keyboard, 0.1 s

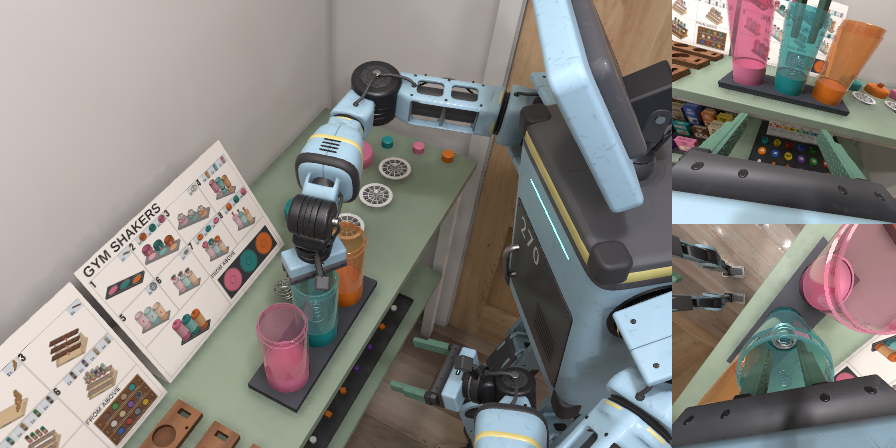R -41 955 699, 0 100 0, -91 0 -42, 36. L 140 1046 590, -83 31 46, 48 0 88, 96. Base. Camera 1106, 0 74 68, 100 0 0

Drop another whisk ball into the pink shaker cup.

R> r24
